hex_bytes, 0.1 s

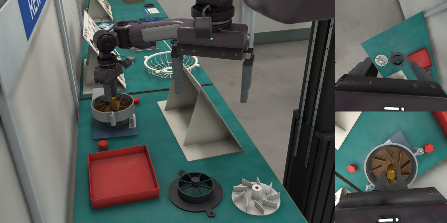R -228 615 1183, 0 100 0, -43 0 -90, 26. L 67 306 596, 0 100 0, -94 0 34, 110. Base. Camera 1514, -2 50 86, 100 4 0

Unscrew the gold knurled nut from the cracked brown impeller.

7FE7FA7FE80280156CFF5800800800800800800000800800800
